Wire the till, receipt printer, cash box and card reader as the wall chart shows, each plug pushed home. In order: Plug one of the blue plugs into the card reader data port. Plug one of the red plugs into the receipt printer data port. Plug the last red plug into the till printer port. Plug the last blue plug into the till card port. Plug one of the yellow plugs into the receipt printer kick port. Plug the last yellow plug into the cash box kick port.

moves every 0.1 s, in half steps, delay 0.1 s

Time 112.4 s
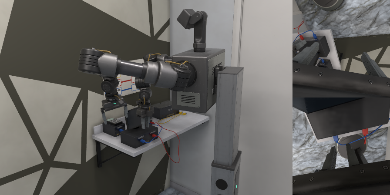C516 R500664665498600502570500572026e514568719 L459632610507597524409516461110e446541538

R560496593
R558496591
R560494593
R562492600
R563494601500502500500
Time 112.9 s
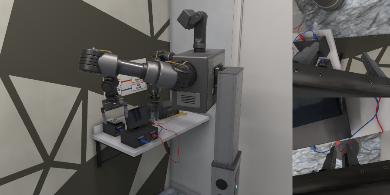C516 R516662688498600502570500572026e532566742 L459632610507597523409516461110e446541538

R560496598500508500500e599488582
R558496594503524503500
R555494591503542505500
R558496594505552507500
R559498600503556508500
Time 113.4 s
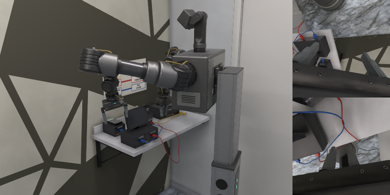C516 R531661712496600504583501556026e560564760 L459632611507597523409516461110e446541538

R562502602503554508500
R562504602502554510500
R563506598502554510500
R564508594502552510500
R558508594502552510500
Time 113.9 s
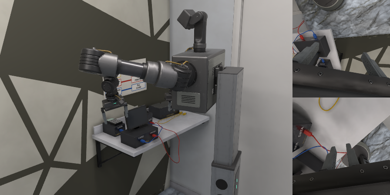C516 R548662737491599509599508511026e598566767 L459632611507597523409516461110e446541538

R554506596501552511500
R551510596499552513500
R553516594499552513500
R554522596499552513500
R554528596499554513500
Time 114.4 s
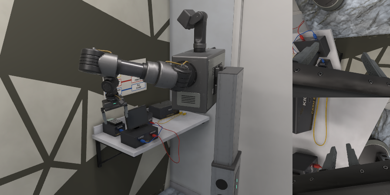C516 R562665760486598514592518466026e627568762 L459632611507597523409516461110e446541538

R552534586498550514500
R550540579497546513500
R541540568499534510500
R527536554499522507500
R516522530500512503500
